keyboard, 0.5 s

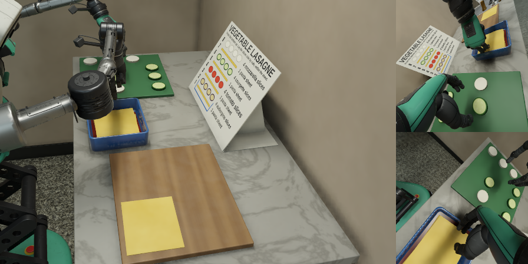R -242 687 1164, 15 85 -50, -24 52 82, 25, tips 10 17 124, 21 57 125, 4 57 125, -10 43 56, -22 41 51. L -283 650 1410, 1 100 0, -82 1 58, 63, tips 15 -8 124, 23 -86 125, 6 -86 125, -10 -40 66, -21 -39 59. Base. Camera 771, 4 57 82, 100 -6 0

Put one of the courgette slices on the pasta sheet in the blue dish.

R> r13 w4 i4 j1
